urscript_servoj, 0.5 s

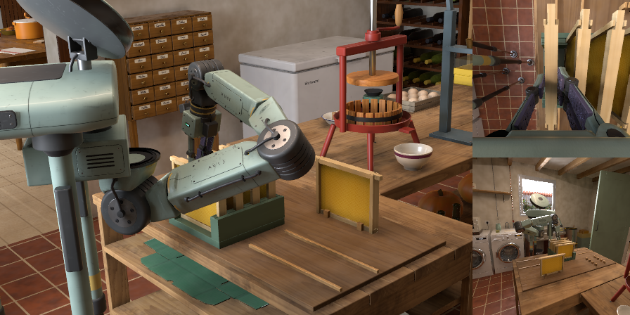R joints 28 108 -54 132 -51 88 -6, 392 251 1026, -13 23 -97, 87 49 0, 21. Torso joints 615. Base. Camera 242 -1408 1583, 14 94 -31, 99 -16 -5
servoj([0.4902, 1.8818, -0.9415, 2.2953, -0.8819, 1.5273, -0.0980])
rq_move(210)
set_torso([0.615])
set_base([0.000, 0.000, 0.0000])

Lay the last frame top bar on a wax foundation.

servoj([0.4954, 1.8719, -0.9549, 2.3136, -0.8952, 1.5156, -0.0963])
rq_move(254)
